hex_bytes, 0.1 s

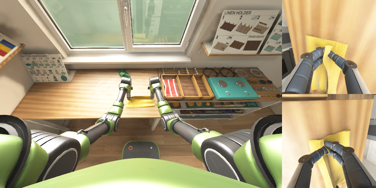R 109 838 477, -2 93 -37, -4 -37 -93, 0, tips 0 -7 145, 12 -1 145, -12 -1 146. L -119 840 474, 1 93 -38, -3 38 93, 0, tips 0 4 146, 12 -6 147, -12 -6 147. Base. Head 0 58. Camera 1651, 0 85 53, 100 0 0

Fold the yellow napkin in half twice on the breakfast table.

7FF7F27F585A7FC7FEFF68007138608008D38468008ED84D80080E7F57A67FE801FFF80090787380071984D800727846800800800800800
